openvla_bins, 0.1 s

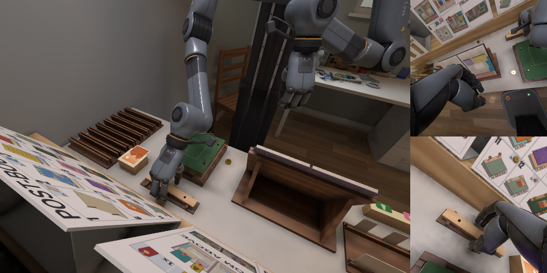R -106 156 555, -8 77 64, -52 52 -68, 46, tips 17 15 124, 26 78 125, 6 78 125, -13 40 67. L 229 -111 542, 2 42 91, 3 -91 42, 10, tips 17 -33 124, 25 -60 124, 6 -61 125, -14 -61 121. Base. Camera 513, 8 -77 -64

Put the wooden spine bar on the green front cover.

128 128 128 128 128 128 102 128 134 128 128 124 128 128 124 128 128 128 128 128 128 128 128 128 128 28 128 128 128 128 128 128 128 128 128 128 128 128 128 128 128
